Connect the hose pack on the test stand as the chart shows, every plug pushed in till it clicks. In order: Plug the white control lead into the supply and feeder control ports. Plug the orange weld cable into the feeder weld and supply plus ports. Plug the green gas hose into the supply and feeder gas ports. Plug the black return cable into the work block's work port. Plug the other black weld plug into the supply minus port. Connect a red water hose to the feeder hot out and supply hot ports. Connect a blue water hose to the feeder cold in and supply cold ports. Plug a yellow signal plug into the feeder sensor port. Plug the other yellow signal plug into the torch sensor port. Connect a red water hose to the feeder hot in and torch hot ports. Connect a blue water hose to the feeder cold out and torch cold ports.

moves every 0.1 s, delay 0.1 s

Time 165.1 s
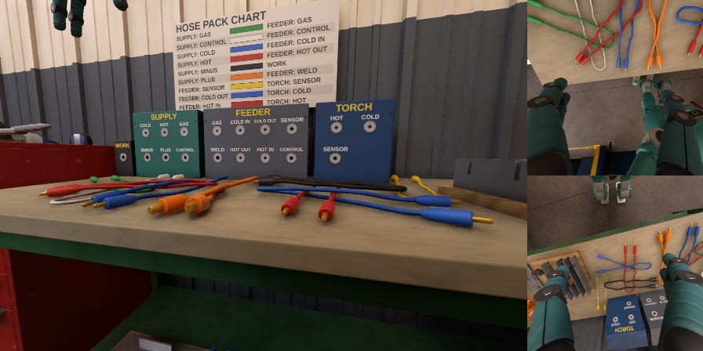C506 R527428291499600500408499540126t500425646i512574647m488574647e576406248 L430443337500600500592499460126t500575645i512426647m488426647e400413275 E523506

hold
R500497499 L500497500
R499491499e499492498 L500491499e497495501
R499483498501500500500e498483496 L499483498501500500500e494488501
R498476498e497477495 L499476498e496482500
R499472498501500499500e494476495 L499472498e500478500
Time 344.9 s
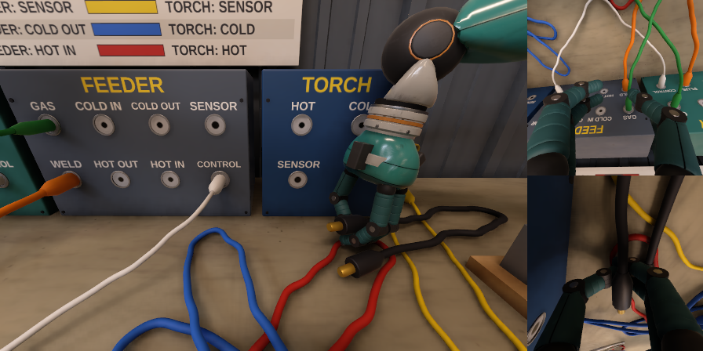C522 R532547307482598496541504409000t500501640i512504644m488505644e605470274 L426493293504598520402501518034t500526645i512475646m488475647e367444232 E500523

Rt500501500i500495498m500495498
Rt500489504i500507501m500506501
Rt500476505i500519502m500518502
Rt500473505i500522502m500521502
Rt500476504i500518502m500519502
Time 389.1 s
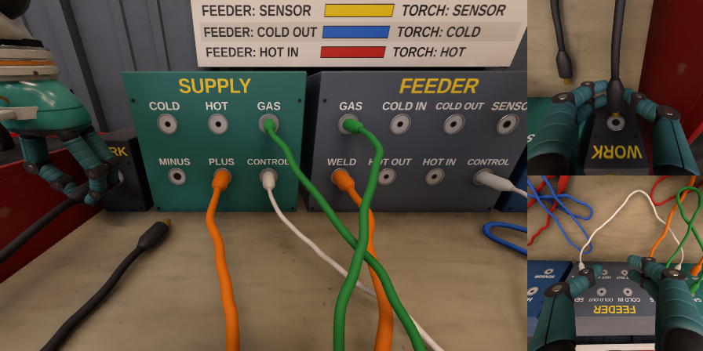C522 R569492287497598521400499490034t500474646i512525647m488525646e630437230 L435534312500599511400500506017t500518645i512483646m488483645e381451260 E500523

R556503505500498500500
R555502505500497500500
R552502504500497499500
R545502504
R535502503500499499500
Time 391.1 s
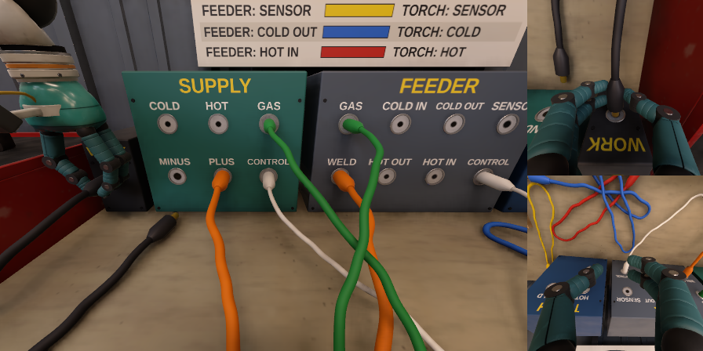C522 R610493290496598521401500484034t500474646i512525647m488525646e636445208 L435534318501600508400501505017t500518645i512483646m488483645e384453264 E500523

hold
hold
L500500504
L500500508
L500499510
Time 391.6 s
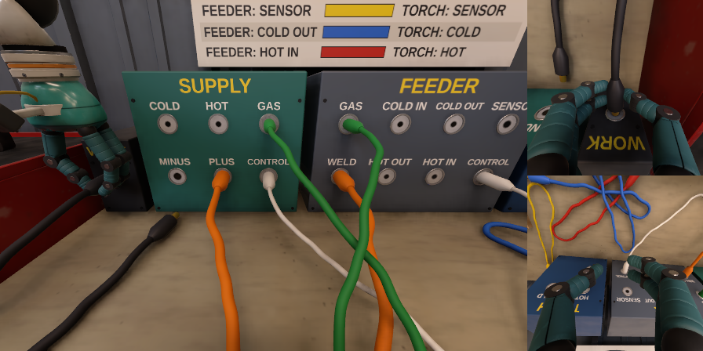C522 R610493290496598521401500484034t500474646i512525647m488525646e636445208 L435534319501600508400501505017t500518645i512483646m488483645e384453264 E500523

L500499512
L500500512
L500499513
L500499512502500500500t500468482i500525488m500524490
L500499510
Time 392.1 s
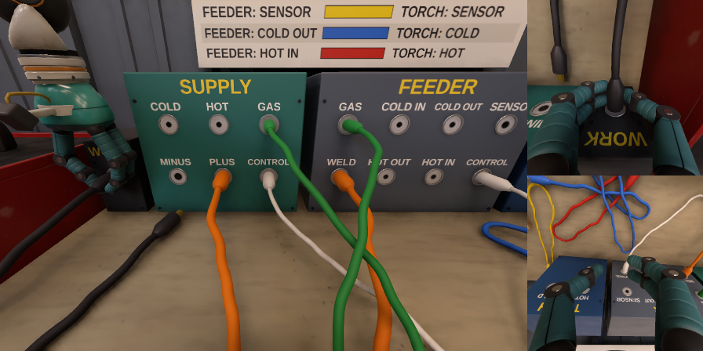C522 R610493290496598521401500484034t500474646i512525647m488525646e636445208 L435534322501600507400501505017t500518645i512483646m488484645e386454267 E500523

hold
hold
L500499504
L500499500t500475488i500520492m500519493
L501500500t500491497i500507498m500507498
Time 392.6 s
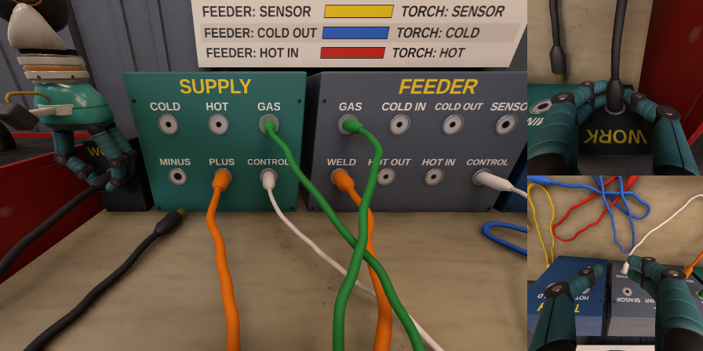C522 R610493290496598521401500484034t500474646i512525647m488525646e636445208 L435534322501600508400500505017t500518645i512483646m488483646e386454266 E500523

Lt500501500i500499500m500499500
L501499501t500502500i500498500m500498500
L500497501t500502500i500497500m500497500
L500489498t500503500i500496500m500496500
L501481492t500507500i500492500m500493500
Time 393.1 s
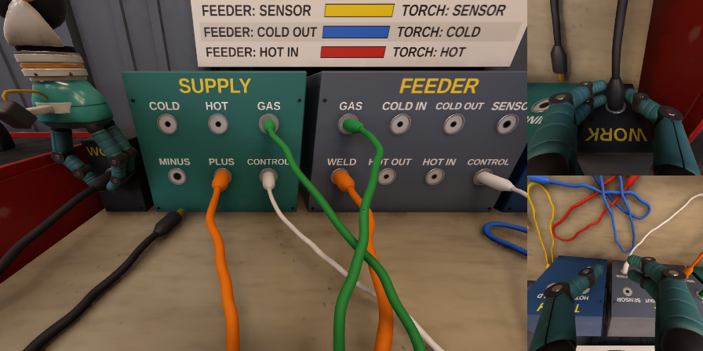C522 R610493290496598521401500484034t500474646i512525647m488525646e636445208 L435533322501600509400500505024t500521645i512480647m488480646e385453265 E500523

L505478479500501500500e493485488
L511481465501503500500t500504500i500496500e491484485
L518490452502504500500
L526501447502505500500
L535513465503508500500m500499501
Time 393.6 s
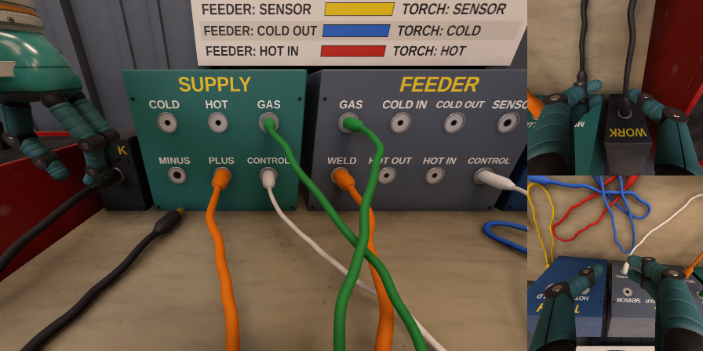C522 R610493290496598521401500484034t500474646i512525647m488525646e636445208 L441524305501599511400500510037t500527645i512474647m488474646e381447259 E500523

L541524490504511499500
L537525515503509499500
L527519531502505499500e526510527
L517513530
L511508522501501500500
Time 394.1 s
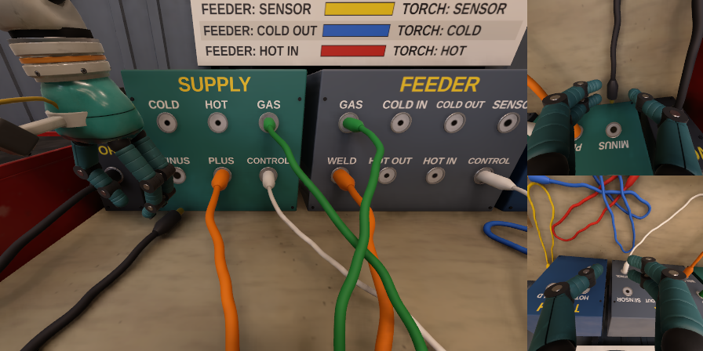C522 R610493290496598521401500484034t500474646i512525647m488525646e636445208 L459534307504599516403500523037t500527645i512474647m488473647e390451269 E500523

L506505511
hold
hold
hold
L500508501501500501500
L500517503501501502500
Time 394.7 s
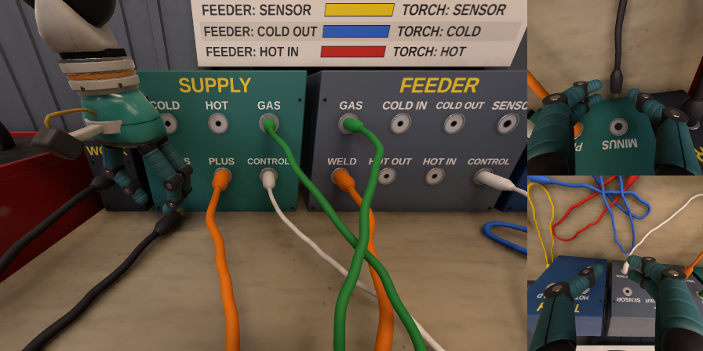C522 R610493290496598521401500484034t500474646i512525647m488525646e636445208 L461536311504599517403500523037t500527645i512474647m488473647e394453273 E500523

L500523504
L500523504501500501500
L501521503
L501516503
L500510502
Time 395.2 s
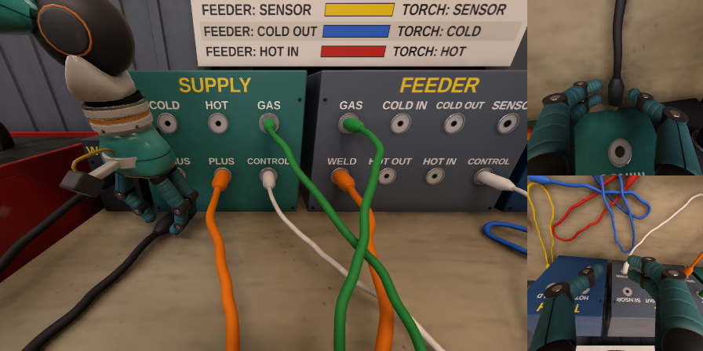C522 R610493290496598521401500484034t500474646i512525647m488525646e636445208 L461547313502598518403497524037t500527645i512474647m488473647e397459276 E500523

hold
hold
Lt500495500i500503501m500506500
hold
Lt500495500m500506500
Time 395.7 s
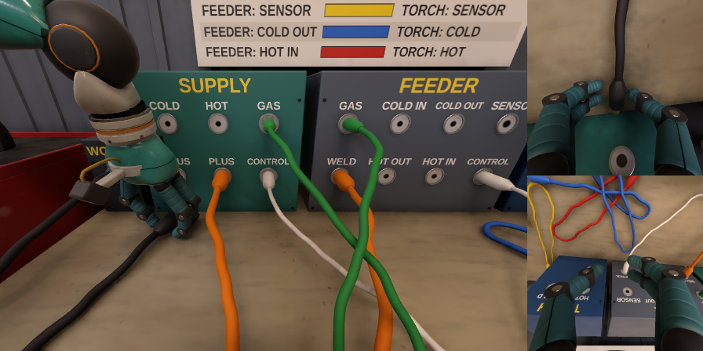C522 R610493290496598521401500484034t500474646i512525647m488525646e636445208 L462549313503598518403498524033t500525645i512475646m488475647e397461276 E500523

L498503500t500495500i500503501m500506500
Lt500495500i500503501m500506500
Lt500495500i500504501m500506500
Lt500501500m500501500
Lt500501500m500501499
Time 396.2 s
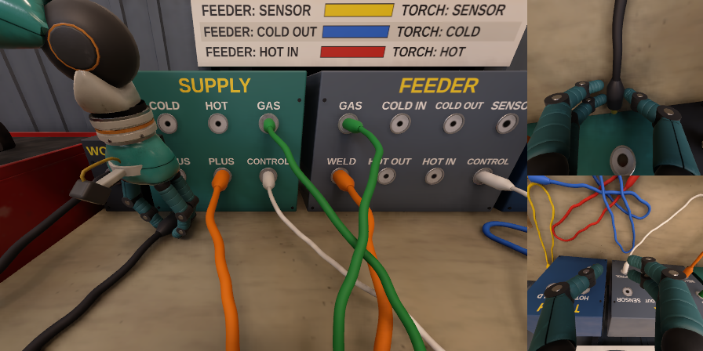C522 R610493290496598521401500484034t500474646i512525647m488525646e636445208 L462549313503598518403498524024t500520646i512477646m488481648e397461276 E500523

Li500505500
Lt500493498i500504499m500507498
L497504501500500502500t500479492i500514496m500516494
Lt500469484i500523491m500525489
Lt500468482i500523491m500529486
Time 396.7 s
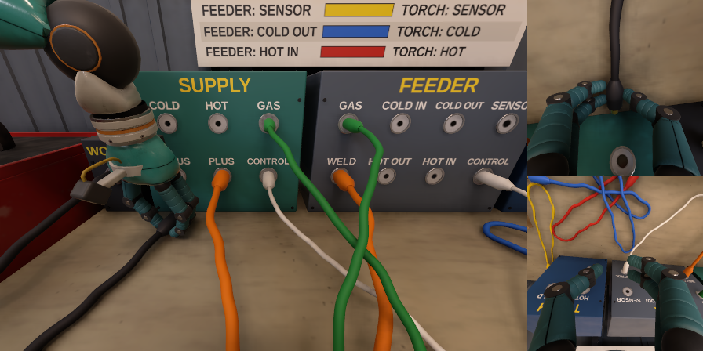C522 R610493290496598521401500484034t500474646i512525647m488525646e636445208 L462549313502598518403498524019t500517645i512481645m488482647e397461276 E500523

Lm500530486
hold
hold
L498495498
L497487496
L499478496500499500500t500473486i500520493m500529487
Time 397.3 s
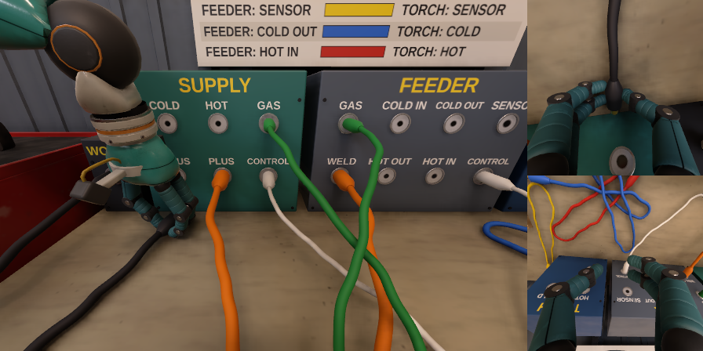C522 R610493290496598521401500484034t500474646i512525647m488525646e636445208 L461548313501598518403497524017t500516644i512481645m488482647e397460276 E500523

L500474495500497499500t500478490i500515495m500524490
L501473496500493499500t500479490i500514495m500523490e497483495
L502475499500490498500t500476488i500517494m500526489e499484496
L503482501500489498500t500473485i500520492m500528487
L502489501500491498500t500470483i500522491m500530485
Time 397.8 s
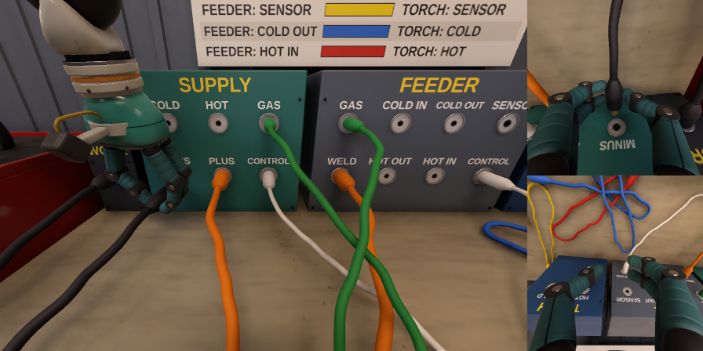C522 R610493290496598521401500484034t500474646i512525647m488525646e636445208 L461535311502598518401499515018t500516644i512481645m488482647e395453274 E500523

L501496501500495499500
hold
hold
hold
L501502504497499500500
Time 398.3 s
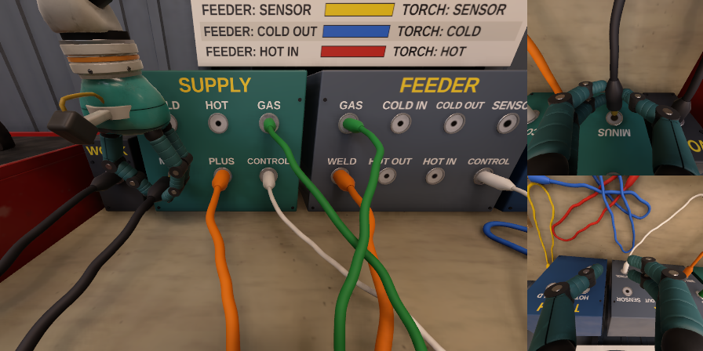C522 R610493290496598521401500484034t500474646i512525647m488525646e636445208 L462533312502598519400500507017t500516644i512481645m488482647e395452273 E500523

L501503509495498501500
L501502510496499501500
L501500508
L500499506
L500500506
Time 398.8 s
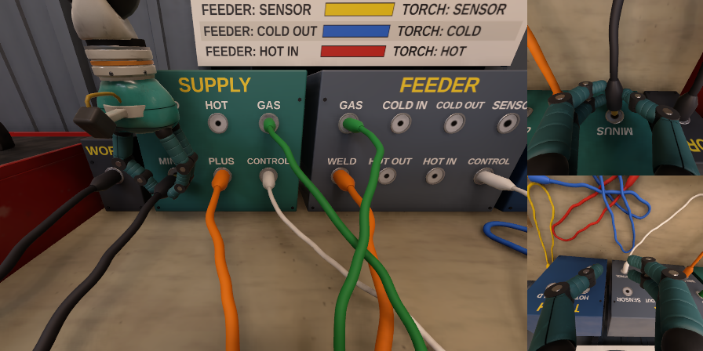C522 R610493290496598521401500484034t500474646i512525647m488525646e636445208 L462533316501599514400500505017t500516644i512481645m488482647e398453275 E500523

L500500506
L500500505
hold
hold
hold
L500500504
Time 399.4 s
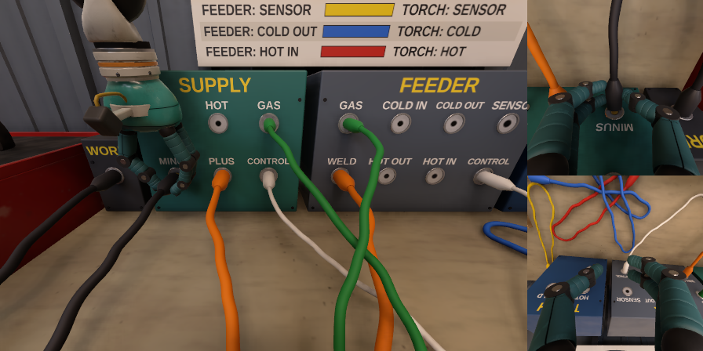C522 R610493290496598521401500484034t500474646i512525647m488525646e636445208 L462533318501599514400500505017t500516644i512481645m488482647e399453276 E500523

L500500508
L500500510
L500499512
L500500512
L499499513
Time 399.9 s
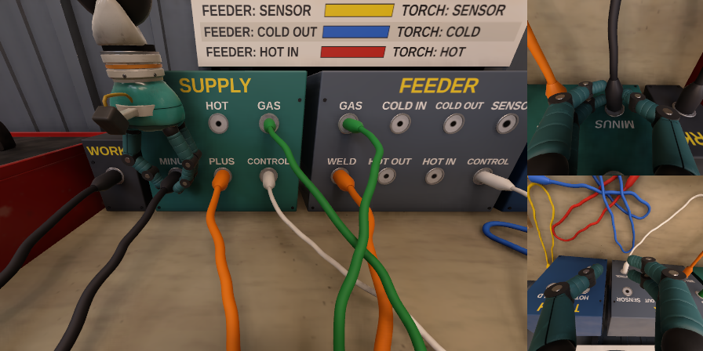C522 R610493290496598521401500484034t500474646i512525647m488525646e636445208 L462533321500599513400500506017t500516644i512481645m488482647e400454277 E500523

L499499512i500523490m500529487
hold
hold
hold
L500500504
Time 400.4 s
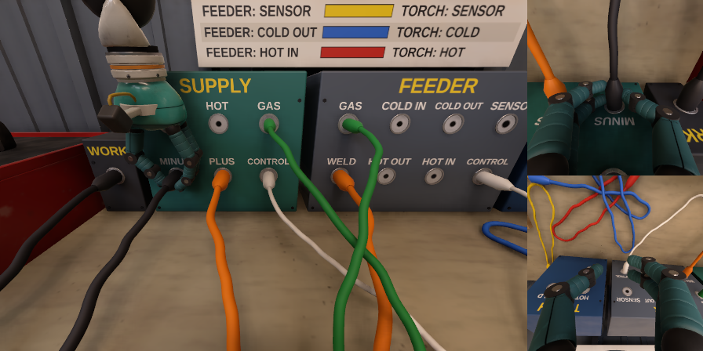C522 R610493290496598521401500484034t500474646i512525647m488525646e636445208 L462533322500599513400500506017t500516644i512481645m488482647e401454278 E500523

L500500500t500477488i500517493m500522491
L500500500t500492497i500506498m500508498
Lt500501500i500499500m500499500
L500499501t500502500i500498500m500498500
L500497501t500503500i500497500m500497500
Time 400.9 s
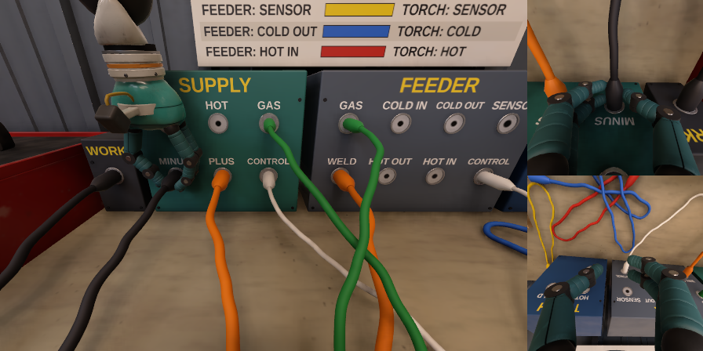C522 R610493290496598521401500484034t500474646i512525647m488525646e636445208 L462533321501599514400500506021t500518645i512480646m488481647e400454277 E500523

L500489498t500503500i500496500m500496500
L500480493500498500500t500508500i500493500m500493499e497486495
L502472485500489499500t500507501i500495501e497480493
L504469479500478500500t500502501i500501501m500499500
L505472476500467500500m500502500
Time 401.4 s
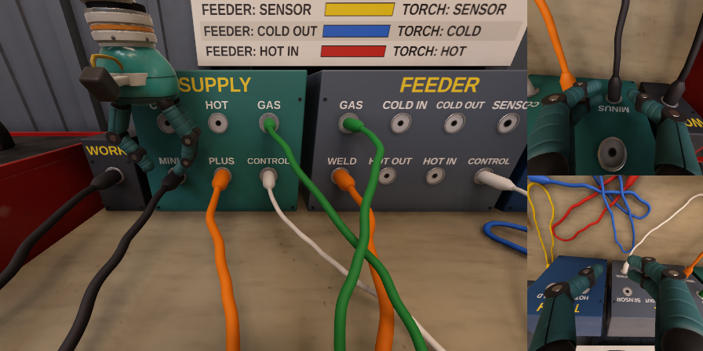C522 R610493290496598521401500484034t500474646i512525647m488525646e636445208 L463523317500599514400500494035t500526645i512473646m488474646e399449275 E500523

L505478477500459500500i500503500
L505483480501455500500e510483500
L505486483501454500500e513484501
L504487485500453500500e512486501
L504487485500453500500t500501500e512488501
